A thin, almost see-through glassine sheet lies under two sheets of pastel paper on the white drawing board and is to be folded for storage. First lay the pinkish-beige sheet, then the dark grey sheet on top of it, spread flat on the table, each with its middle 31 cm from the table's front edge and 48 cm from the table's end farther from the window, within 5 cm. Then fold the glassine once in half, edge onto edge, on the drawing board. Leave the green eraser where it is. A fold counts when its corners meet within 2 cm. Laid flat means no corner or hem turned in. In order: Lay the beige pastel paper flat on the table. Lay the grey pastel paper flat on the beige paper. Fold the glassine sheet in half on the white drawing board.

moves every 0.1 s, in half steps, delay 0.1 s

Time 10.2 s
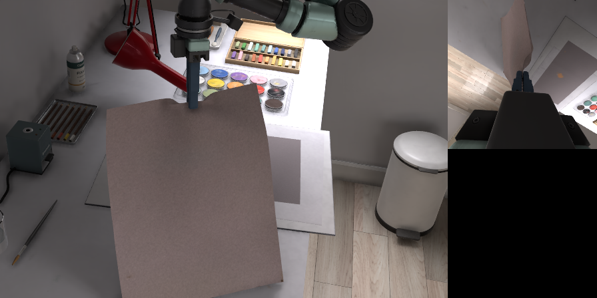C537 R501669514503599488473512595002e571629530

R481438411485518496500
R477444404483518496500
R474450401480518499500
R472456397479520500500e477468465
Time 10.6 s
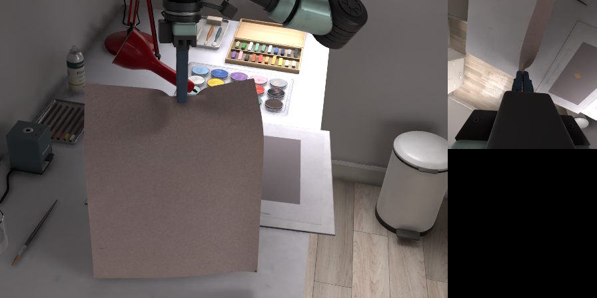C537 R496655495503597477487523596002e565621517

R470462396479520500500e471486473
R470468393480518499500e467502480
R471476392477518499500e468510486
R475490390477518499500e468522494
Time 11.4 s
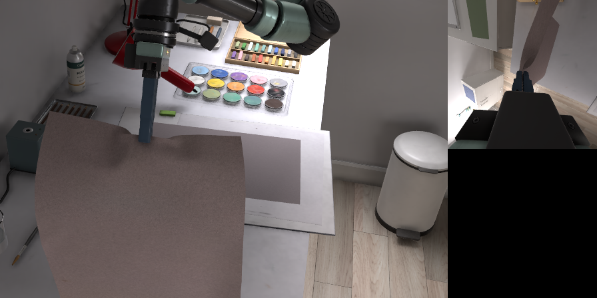C537 R484647448495587450510550586002e551621509

R497548432483500501500e484532515
R501560474e499536526
R503568518494500500500
R504564554
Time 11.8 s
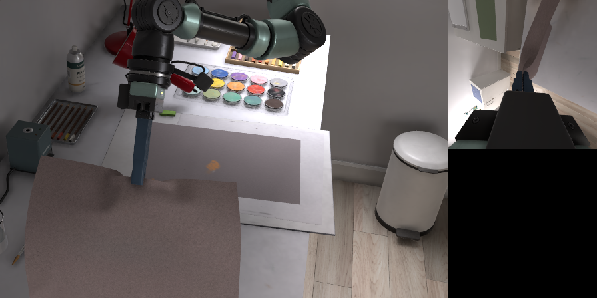C537 R483658437494582444510557582002e546628512

R506552573
R510546584
R510544590
R508548593
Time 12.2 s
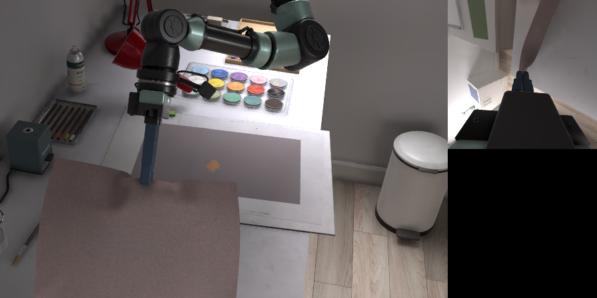C537 R485670453494582443510558581002e551638524

R509552594
R508556593
R508560593
R507566590
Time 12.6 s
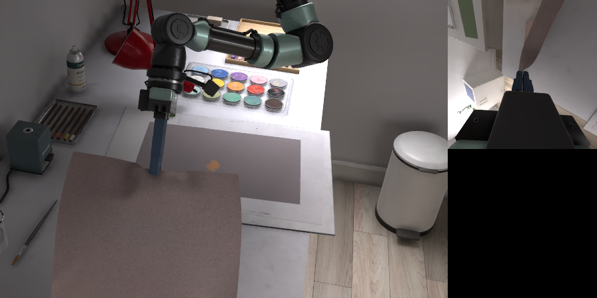C537 R487681474494581442509558581002e557646540

R508568586
R508572583e536488525
R508576580e529488519
R509578576e521492518
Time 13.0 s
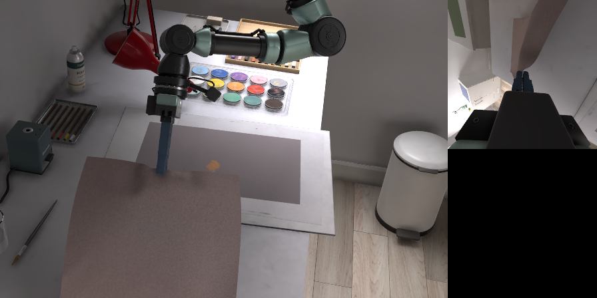C537 R489696493494581442509558581002e565645549

R509580573e511496518
R506580570e505502515
R507578566e498506514
R506578560e492508512
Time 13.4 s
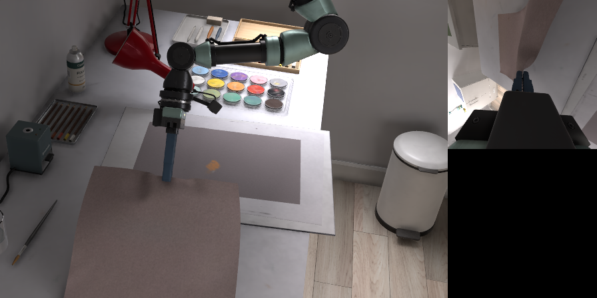C537 R491714508494582443509558581002e568645552

R505578559e488510511
R503578555e482514511
R504578548e480516512
R505572538
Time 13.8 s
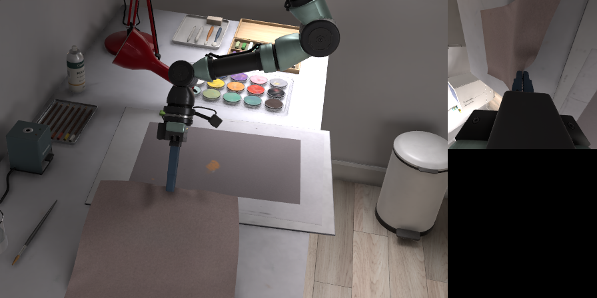C537 R492731521494582443509558581002e565647555

R504564529
R502560523
R500558518
R501558517
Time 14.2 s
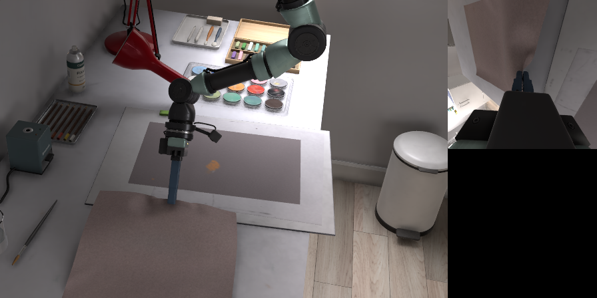C537 R493746527494582443509558581002e560651558

R503558515
R501552514
R500542513
R501522508
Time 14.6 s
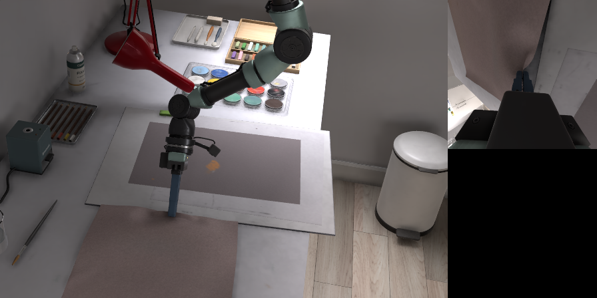C537 R493757530494582443509558581002e553654560

hold
R501500498
R501500498
hold
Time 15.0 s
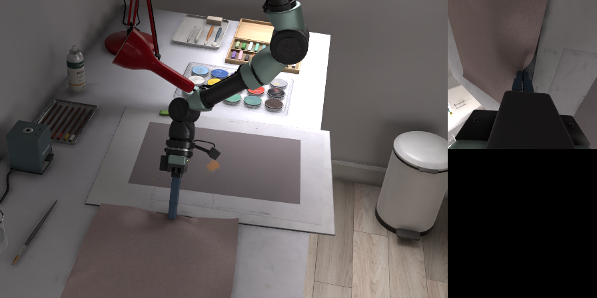C537 R493759531494582443509557581002e551655561

R500500500500500500520
hold
R500498500
hold
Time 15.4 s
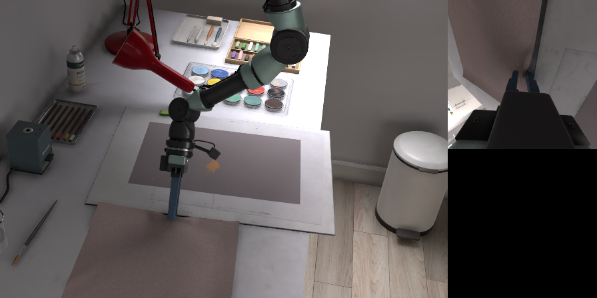C537 R493759530494582443509558581020e551655561

R500500506
R502484510
R501466514
R501454517502496501500e526488491
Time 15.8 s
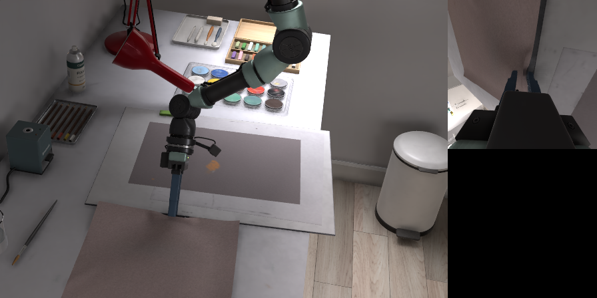C537 R493756532494582443509557581022e553655561

R502450520503492503503
R501456524506482505500
R498464527509472508500
R494470532511468509500
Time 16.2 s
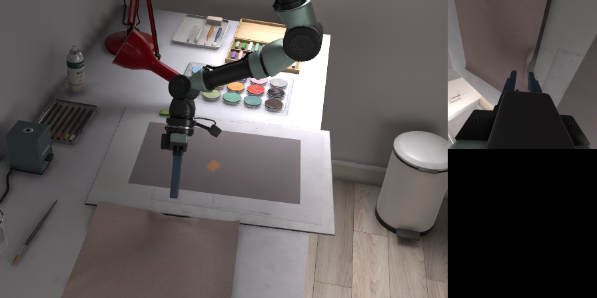C537 R494746537497584446499554584025e558652560

R491476535511468509500
R489480538511468509500
R489484541511466509503
R487488544511466509500
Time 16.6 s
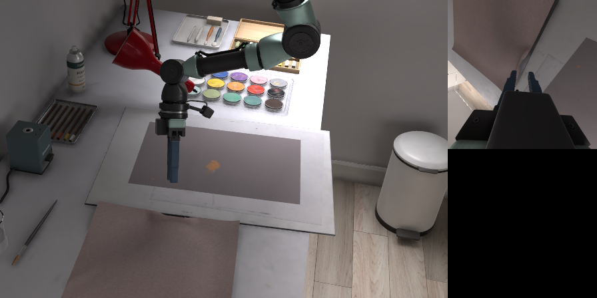C537 R492741545503588453475546585026e558653564

R484490547511468509500
R483492548512468508500
R480494551512466508503
R480498554511466509500
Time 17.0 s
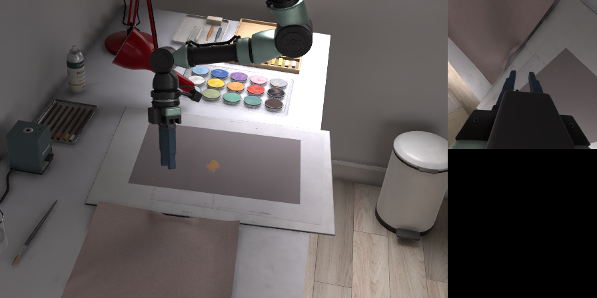C537 R489739555509592462451537579031e554655569

R479500553512468510500
R479502556512468510500
R476502556511468509503
R476502556512468508500
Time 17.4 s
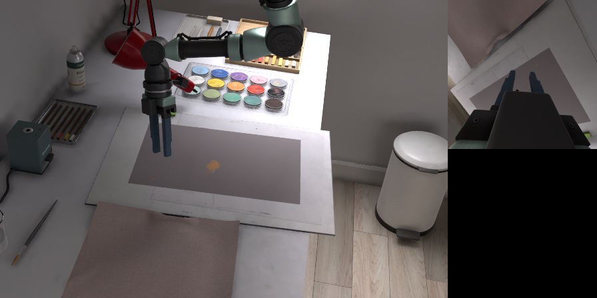C537 R484739567510596473430526567034e550656572

R475502557512466510500
R476502556512466510500
R476502556512468510503e482504500
R476500556511468509500
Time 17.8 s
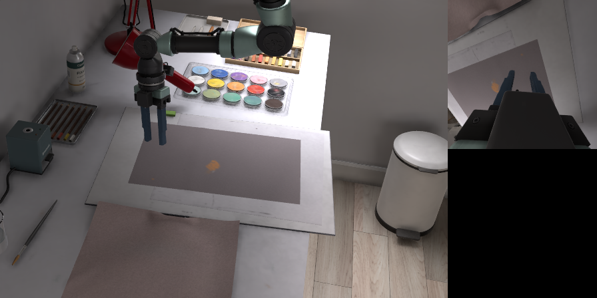C537 R479739580508598484414515548037e545658575

R475500557511468509500
R476498556513466509500
R477498552513468509503
R480496546511472509500
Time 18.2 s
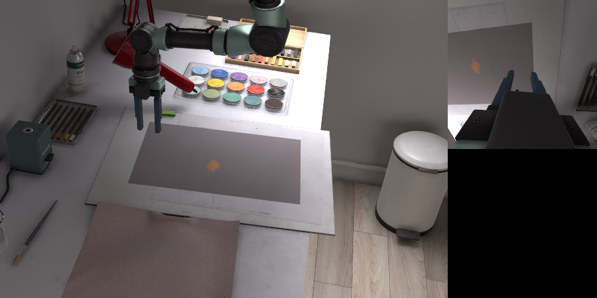C537 R474739592505600495404506526040e542658575

R483494538509476508500
R489496522506484505500
hold
R502500501500500500500
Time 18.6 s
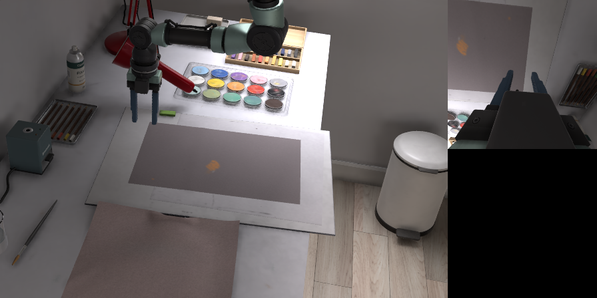C537 R471738599501600500401501511040e541658576

hold
R500502500
R500516500
R498534499
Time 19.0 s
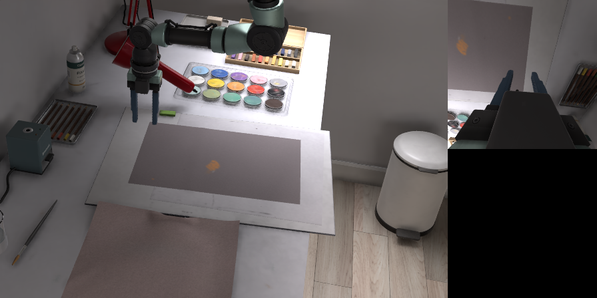C537 R471739599501600500401501512040e541658576

R497552497
R497564497
R497564497
R497556497
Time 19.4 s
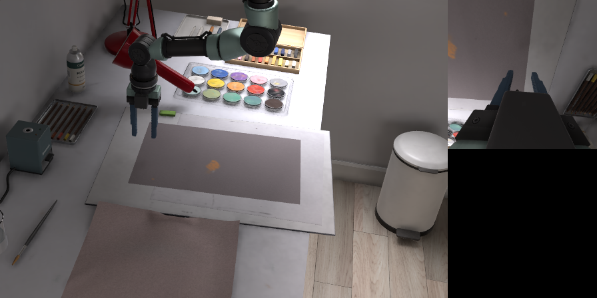C537 R471751599501600500401501512040e537659576

R498540499
R500528500
R502522501
R499520502
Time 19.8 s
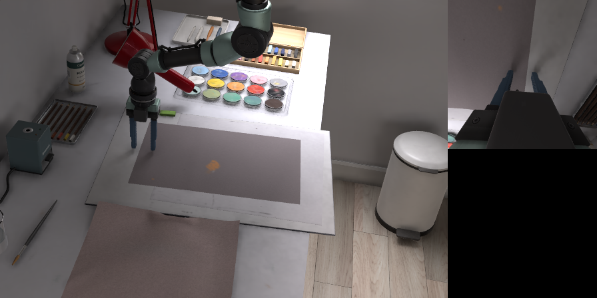C537 R470759598501600500401501512040e532660575

R500512500
R501506498500500500489
R506506500
R507506501500500503489
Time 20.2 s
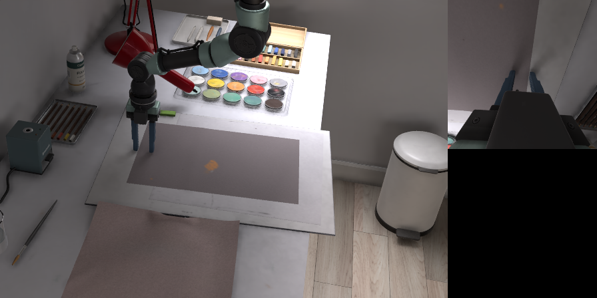C537 R471761598501600500401501512031e531660575

R511506499
R513506498500500500490
R515506497
R511506499500500500494
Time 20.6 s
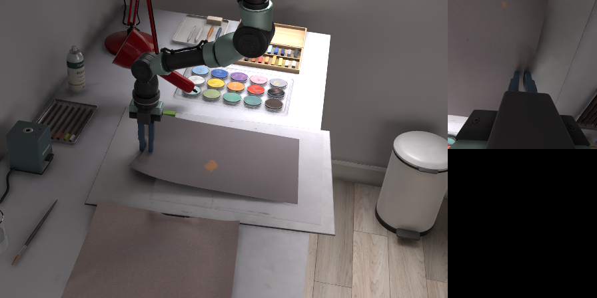C537 R472761598501600500401501512012e533660575

R517506499500500500494
R514506499
hold
R508506499
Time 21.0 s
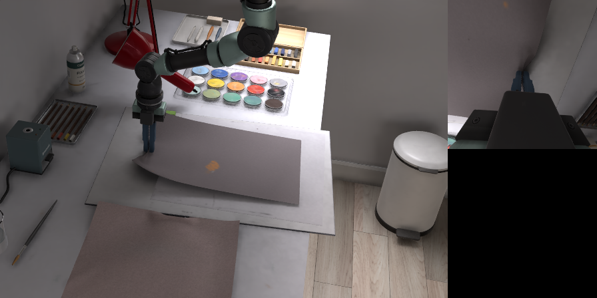C537 R474761598500600500401500512004e535659576

hold
hold
hold
hold
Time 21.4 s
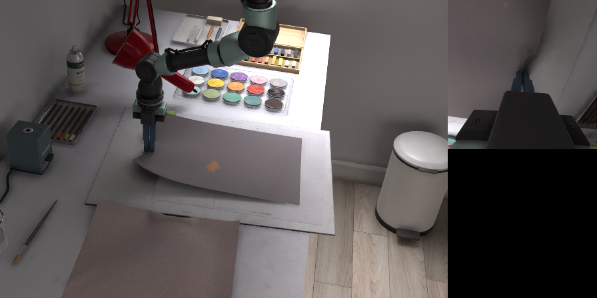C537 R474761598500600500401500512003e536659576

hold
R510486498
R515464497
R514438499
R517422499
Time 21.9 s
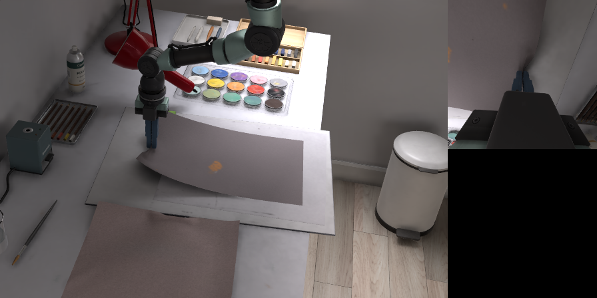C537 R476755598500600500401500512002e539659576

R520416498
R525414498
R537414497e555480500
R549416497e564474496
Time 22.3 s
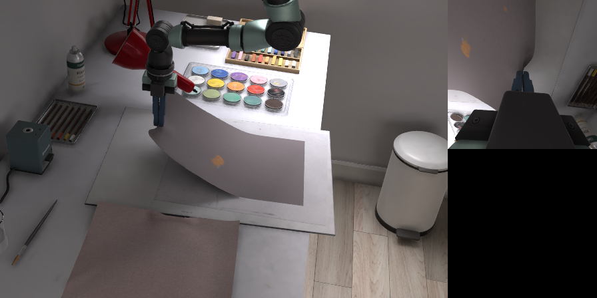C537 R481737598500600500401500512003e550655578

R564418499e571466497
R567420499
R553422493
R532428490500502500500
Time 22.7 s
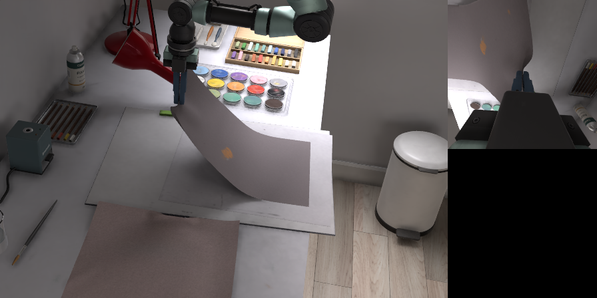C537 R494719597500600500401500512003e565648577

R503438487500516500500
R479448485498530499500
R465456483498534499500
R460460476500536500500
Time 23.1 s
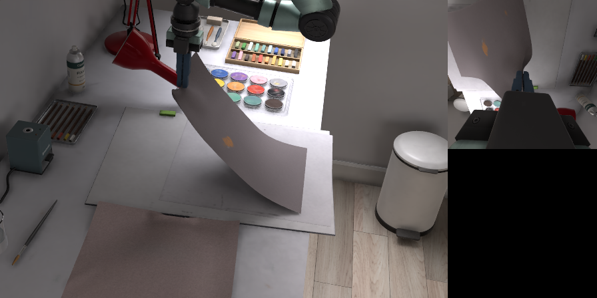C537 R493705594500600500404500526003e568647575

R462464465500538500500
R468468454500538497500
R474474441498536499500
R478480434500534500500
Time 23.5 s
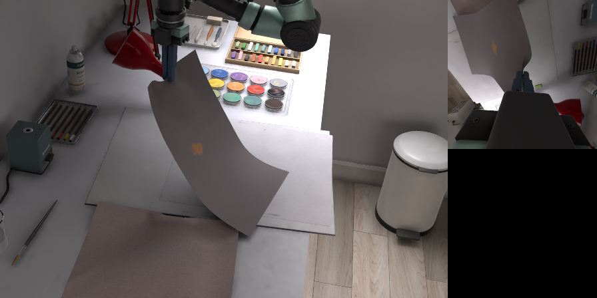C537 R486698585500600500415500552003e558653573

R486486451500524500500
R494492474500512500500
R497496485500506500500
R497496485498506499500
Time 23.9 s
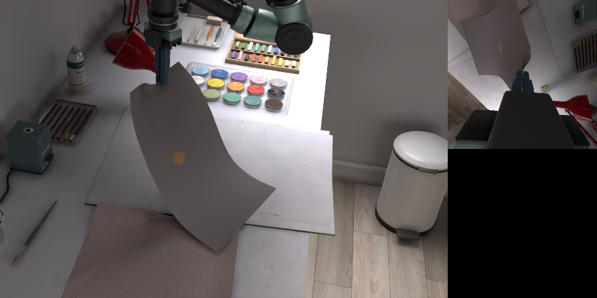C537 R483695576500600501424500565002e554654572

R497496485497506500500
R496496486500506500500
R497496485500506500500
R497496485500506500500e495502509
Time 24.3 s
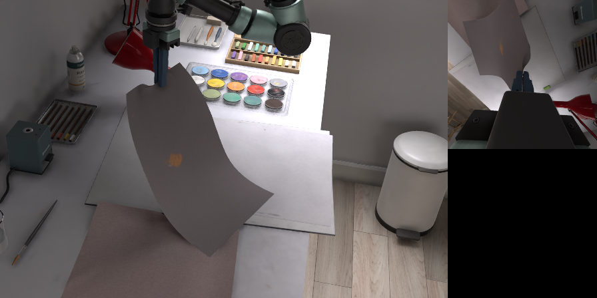C537 R482694573500600500427500568002e553655572

R499498486500506500500e494500545
R497496485500506500495e488496579
R496492480500506500500e474494593
R495490472499510502500e461492590
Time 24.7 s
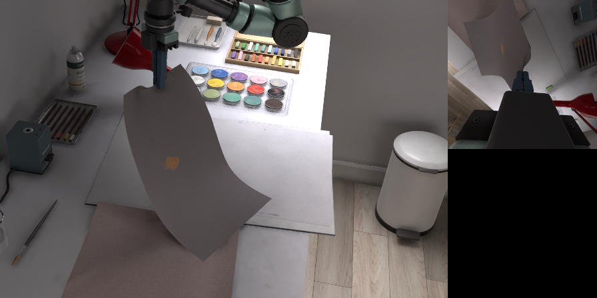C537 R481693569500600501430500572001e552655581

R496490465497512500500e451490582
R497488463498512499500e445488568
R497488463500510500500e439490556
R497490463500510500500e436490548
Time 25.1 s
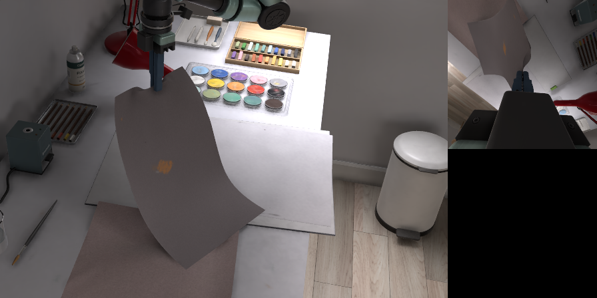C537 R480691562500600500436500577001e542653599

R497486458500514500500e421488543
R497482451500516500500e407482539
R497480448497516500500e399480527
R498478446497518500500e396480514
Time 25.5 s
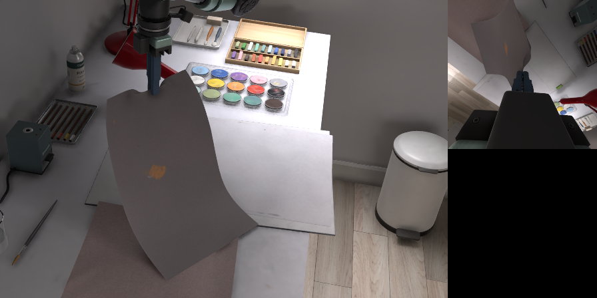C537 R480687553500600501445500583001e524650608

R498466441496518499500e388476499
R498454435494516498500e382470484
R500446432493514496500e384464473
R500432429491516498500e385458460
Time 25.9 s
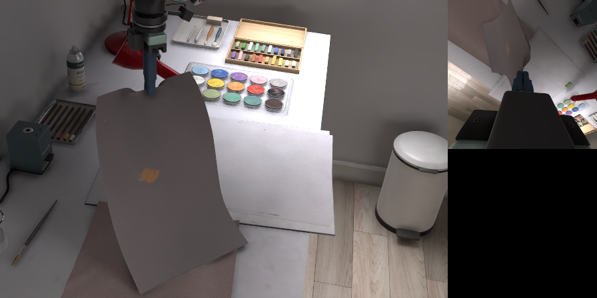C537 R479679539501600498456502590001e500645609

R500420429491518498500e388450450
R503416429490516497500e399446440
R504416430490516497500e407438437
R505420426490518497500e412424436
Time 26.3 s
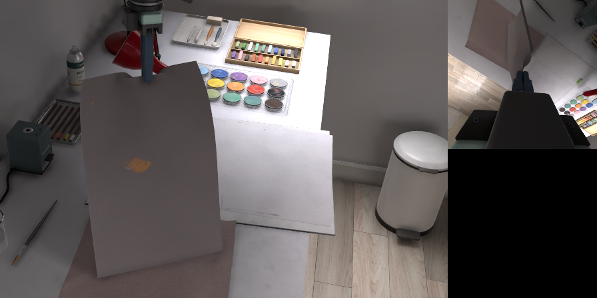C537 R479661524502600491467509594002e475634598

R505428417488520495500e432434429
R505440407485520496500
R509456400484520497500
R510472393481520497500e492496420
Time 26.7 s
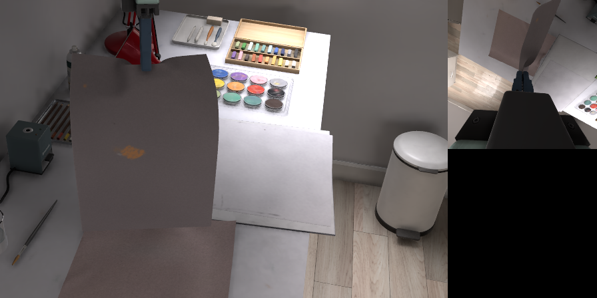C537 R480646505503598483481518597002e459621582

R511484388477520499500e504510427
R512496390477520499500e510508430
R511504388477520499500e512508437
R509510387477520499500
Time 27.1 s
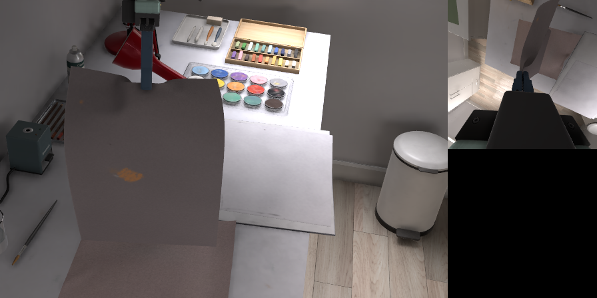C537 R482643481501595468496532595001e458621564

R508514389479518500500
R502518389479516500500
R497520390479514500500
R491518390480508502500
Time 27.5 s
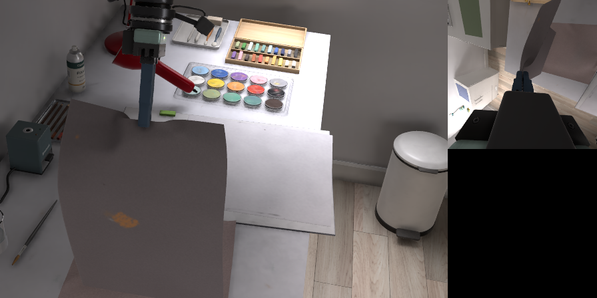C537 R483646456496589454508546589001e462621551

R489522399482502503500e512490458
R488538422485500503500e503486479
R491554455487500502500e500500500
R494564498e513542524
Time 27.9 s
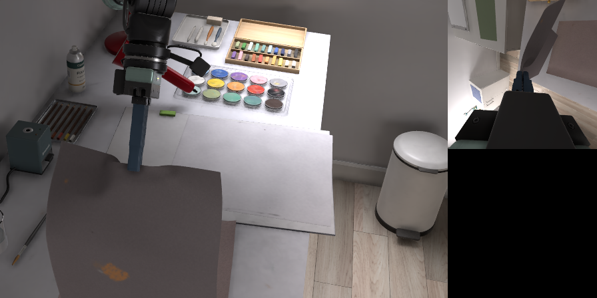C537 R481652437495583445510555583001e464619541

R497566537496500502500e525570548
R504558566e521566568
R507548582e515552581
R506544589
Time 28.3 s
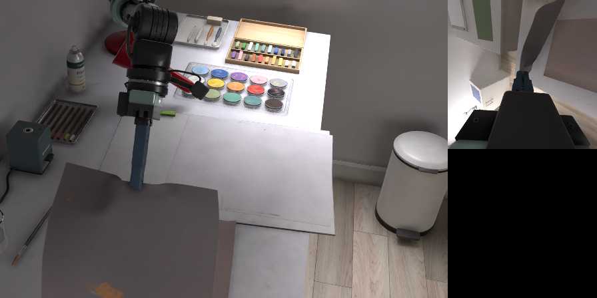C537 R482665446494581442509558581001e468631551

R506546592
R508552593
R509556594e526522599
R508558593e521506599
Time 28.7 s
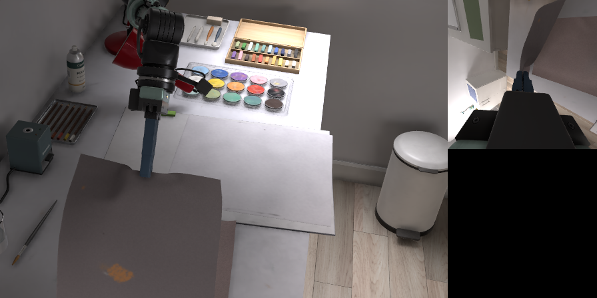C537 R484676466494581442509559580001e474641572

R508562593e521494599
R507568590e521484596
R508570586e520478588
R509572582e521476578
